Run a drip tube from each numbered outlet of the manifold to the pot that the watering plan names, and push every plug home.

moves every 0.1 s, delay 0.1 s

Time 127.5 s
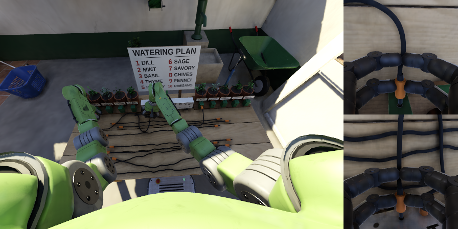C558 R457674357471596495404471495000t518492631i518506631m482510630r482488630e516622295 L360674351487599495401486495000t519508630i518494631m482489629r482511628e414616290

R501499504 L501498504
R501499503 L501499504
R500499504 L501500503
R500499504 L501499503
R500499504 L501499503
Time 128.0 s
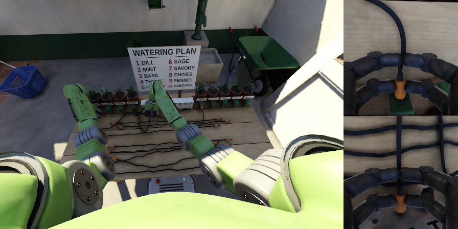C558 R457674360471596495404471495000t518492631i518506631m482510630r482488630e515621298 L360674353487599495401486495000t519508630i518494631m482489629r482511628e413615293

hold
hold
hold
hold
L501499500
L501498501
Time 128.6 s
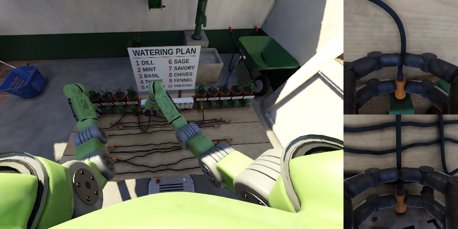C558 R457674360471596496404471495000t518492631i518506631m482510630r482488630e515620298 L360674354486599495401486495000t519508630i518494631m482489629r482511628e413615293

L501498502
L501498503
L500498504
L500498504
L500498504
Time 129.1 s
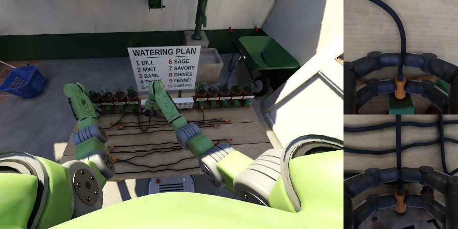C558 R457674360471596496404471495000t518492631i518506631m482510630r482488630e515620298 L360674355487599495401486495000t519508630i518494631m482489629r482511628e412614294

L500498505
L500498505500500500500
L500497506
L501498505
L500498505
